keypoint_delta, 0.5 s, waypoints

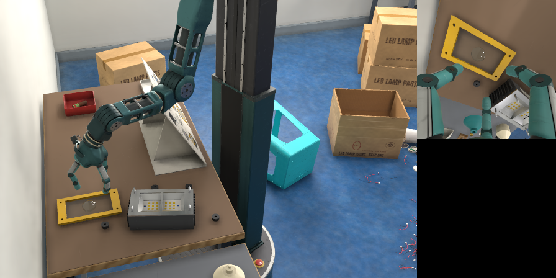R -352 1000 1154, 1 100 0, 97 -1 24, 88, tips 0 -58 153, 43 25 153, -42 24 152. Base. Camera 1117, 0 58 81, 100 0 0

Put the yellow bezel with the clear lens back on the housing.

R461556506532499505464500495t500520491i485492485m514492484 B500500500
